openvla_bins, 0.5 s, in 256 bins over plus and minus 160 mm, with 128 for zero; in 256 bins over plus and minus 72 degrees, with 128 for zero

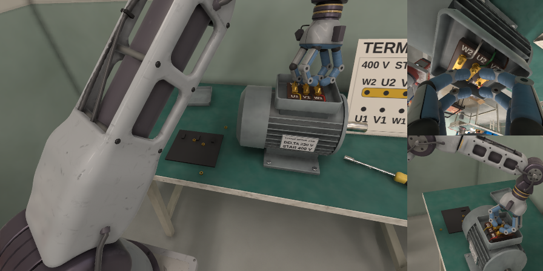R 280 -129 551, -2 93 38, 95 -11 30, 13, tips 19 -14 131, 18 15 130, -18 14 131, -18 -14 130. Base. Camera 535, -7 -73 -68

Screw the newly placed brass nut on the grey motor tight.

136 121 134 122 68 72 28 128 128 128 128 128 128 128 128 128 128 128 128 128 128 128
